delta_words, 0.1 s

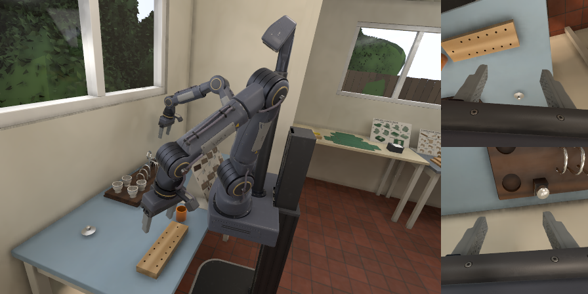R -303 496 1347, -20 98 6, -34 -1 -94, 75. L -128 456 521, -20 97 16, -62 0 -78, 71. Base. Camera 721, 4 37 93, 99 -11 0

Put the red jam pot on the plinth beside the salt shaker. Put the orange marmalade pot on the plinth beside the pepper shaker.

R left 1 up 1 near 2 tipaway 0 L left 1 down 1 near 2 tipaway 0 B500494497
